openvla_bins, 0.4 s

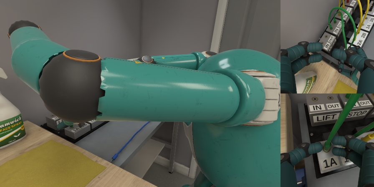R -299 127 674, -53 39 76, 68 -35 65, 15, tips 0 -17 129, 12 14 131, -12 16 131. L -328 -42 595, -21 43 88, 95 28 9, 16, tips 0 17 130, 12 -16 131, -12 -16 131. Base. Camera 1262, 3 -94 -33

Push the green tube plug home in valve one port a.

126 127 127 136 118 95 11 128 132 128 128 124 128 128 124 128 128 128 128 128 128 128 33 128 128 128 128 128 128 128 128 128 128 128 128
